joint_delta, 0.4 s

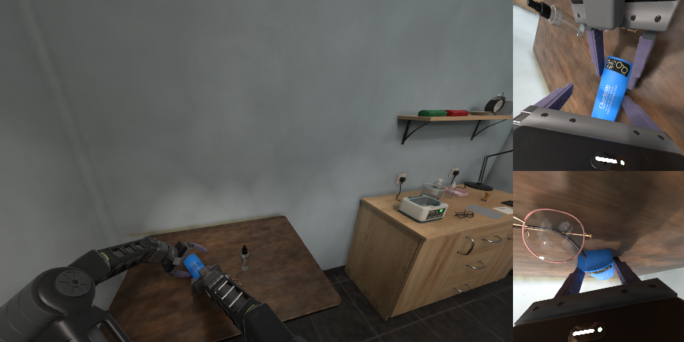R joints -62 88 3 48 -25 10 2, 401 552 26, 30 73 -61, -95 27 -15, 65. L joints -69 -28 -120 99 7 38 5, 417 597 60, 62 -14 -77, -75 17 -64, 110. Torso joints 441. Camera 51 52 740, 80 48 -35, 52 -86 0

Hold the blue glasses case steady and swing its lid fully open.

R502500506500499501495491 L512514515498509512503500
